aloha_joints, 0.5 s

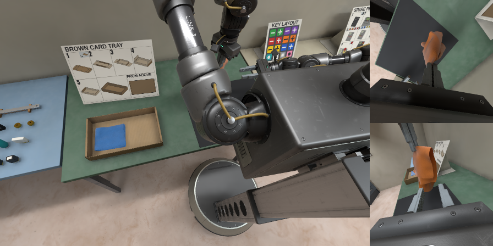R joints 67 45 -103 115 3 9 61, 455 -27 989, 12 97 -20, 99 -13 -1, 36. L joints 118 17 -107 120 -70 17 -51, 441 117 1076, 3 0 -100, 89 46 3, 2. Torso joints 775. Base. Camera -106 390 1606, 47 -12 -88, -17 -98 4
[2.057, 0.305, -1.869, 2.101, -1.221, 0.296, -0.886, 0.02, 1.162, 0.779, -1.793, 2.001, 0.050, 0.150, 1.058, 0.33, 0.775, 0.000, 0.000, 0.000]

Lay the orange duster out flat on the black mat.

[2.097, 0.301, -1.900, 2.064, -1.198, 0.332, -1.301, 0.00, 1.141, 0.754, -1.791, 1.949, 0.067, 0.236, 1.036, 0.33, 0.774, 0.000, 0.000, 0.000]
